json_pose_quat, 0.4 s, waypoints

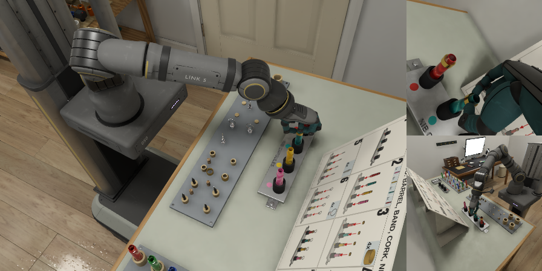R 586 86 928, 0 0 -100, 92 40 0, 7, tips 14 25 90, 15 51 92, 5 37 54. Base. Camera 731 -416 1636, -39 45 -80, 84 53 -12
{"arm": {"position": [0.586, 0.086, 0.928], "rotation": [0.001, -0.548, -0.837, -0.001], "gripper": 0.007, "thumb": [0.014, 0.025, 0.090], "index": [0.015, 0.051, 0.092], "middle": [0.005, 0.037, 0.054]}, "base": [0.000, 0.000, 0.000]}

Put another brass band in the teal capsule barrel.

{"arm": {"position": [0.586, 0.085, 0.945], "gripper": 0.013, "thumb": [0.013, 0.021, 0.091], "index": [0.014, 0.055, 0.092]}}
